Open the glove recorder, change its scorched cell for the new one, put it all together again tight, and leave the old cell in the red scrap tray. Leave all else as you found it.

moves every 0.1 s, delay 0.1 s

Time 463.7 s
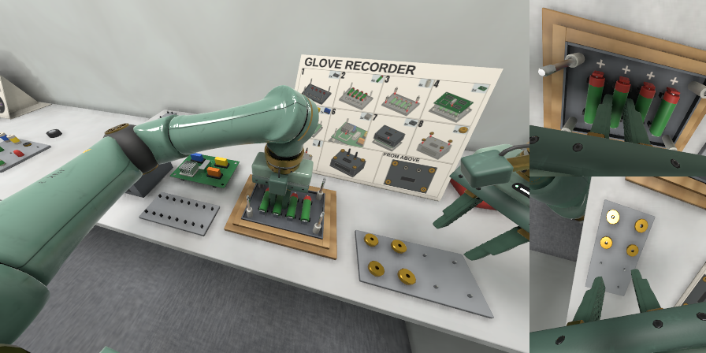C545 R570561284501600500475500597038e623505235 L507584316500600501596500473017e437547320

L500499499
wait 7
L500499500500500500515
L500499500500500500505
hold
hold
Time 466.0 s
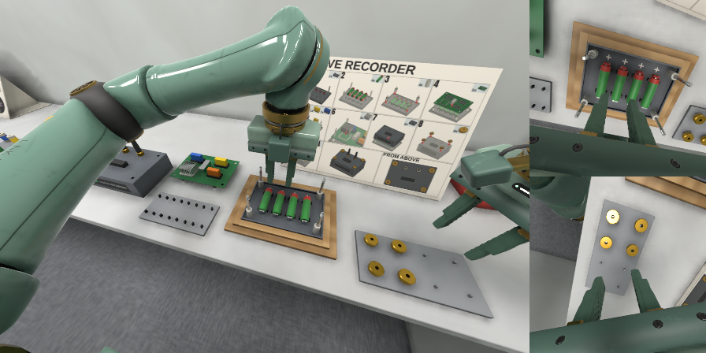C545 R570561283501600500475500597038e623505234 L506564317500600500597500476027e437529321

L486496509500486500503
L484500510500485500500e485500499
L484500510500485500503
L484500510500485500500
L484499509500485500503
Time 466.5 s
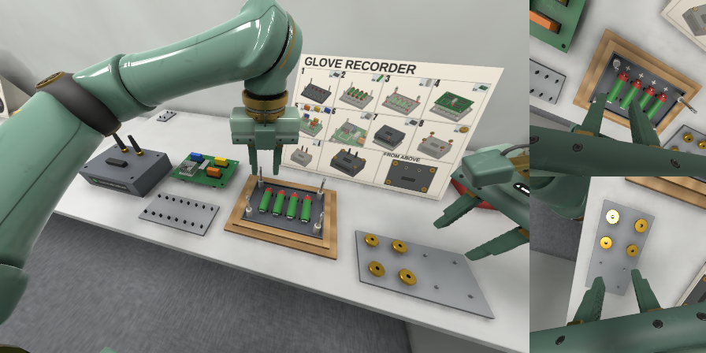C545 R570560283501600500475500597038e623505234 L497562323500600500600500506033e427526319

L485499509500486500500
L485500509500486501503
L484500509500485501500
L484499509500485500503
L484499510500485500500
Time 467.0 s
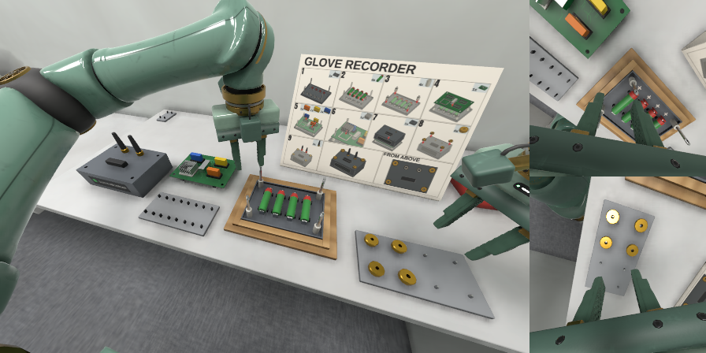C545 R570560283501600500475500597038e623505234 L489562328500600500594500534042e419524317

L484500510501485500503
L485500509501485500500
L485499509500485500503
L484499509500485500500
L484500509500486501504
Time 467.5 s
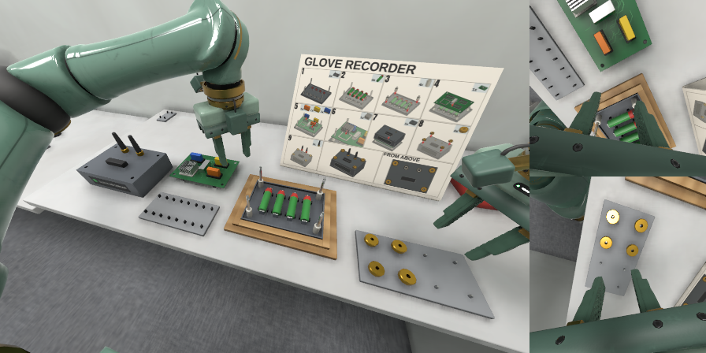C545 R570560283501600500475500597038e623505234 L481562333500600500582500557048e413523315

L484499510500486501500
L484499510500485500500
L482502510500485500500
L481503511500485500500
L481504512500485500500
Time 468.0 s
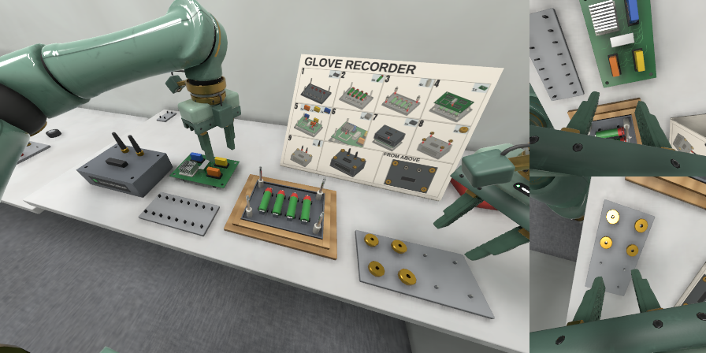C545 R570560283501600500475500597038e623505234 L472563339500600500563500578052e407522312

L480505513500485500500
L480506513500486500500
L479506513500486501500
L480506512500486501500
L482508511501487500500
